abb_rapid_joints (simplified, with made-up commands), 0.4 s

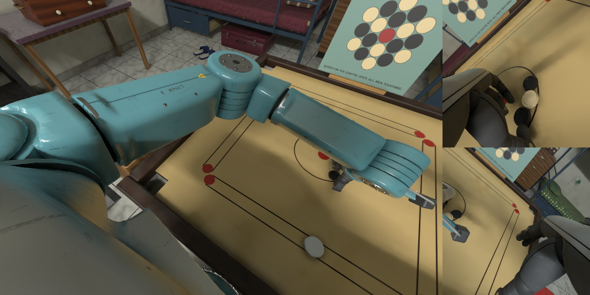R joints 86 50 -46 132 -123 105 -117, 526 -211 871, 0 0 -100, 100 0 0, 96, tips 15 -12 123, 21 106 124, 4 106 125. L joints 101 3 -97 87 45 -93 107, 595 -24 709, 0 0 -100, -94 -34 0, 26, tips 16 -19 107, 17 -75 108, 6 -44 74. Torso joints 104. Camera 222 49 1142, 44 40 -81, 67 -74 0
T_ROB_R: MoveAbsJ [85.8,50.0,-46.2,132.1,-122.6,105.5,-117.1], v10, fine, tool0;
T_ROB_R: g_MoveTo 96.0;
T_ROB_R: Set_thumb [15.0,-11.9,123.1];
T_ROB_R: Set_index [21.2,105.6,124.3];
T_ROB_R: Set_middle [4.0,106.2,125.3];
T_ROB_L: MoveAbsJ [100.6,2.6,-96.8,86.6,45.4,-92.9,106.8], v10, fine, tool0;
T_ROB_L: g_MoveTo 25.5;
T_ROB_L: Set_thumb [16.2,-18.8,106.9];
T_ROB_L: Set_index [16.5,-75.0,107.7];
T_ROB_L: Set_middle [6.3,-43.7,74.3];
Set_torso [104.0];

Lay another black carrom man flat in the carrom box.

T_ROB_R: MoveAbsJ [85.7,50.0,-46.3,132.1,-122.7,105.3,-117.1], v10, fine, tool0;
T_ROB_L: MoveAbsJ [99.4,2.5,-97.9,85.8,44.3,-91.5,107.3], v30, fine, tool0;
T_ROB_L: Set_thumb [16.1,-18.8,106.9];
T_ROB_L: Set_index [16.6,-75.3,107.6];
T_ROB_L: Set_middle [6.3,-43.6,74.0];
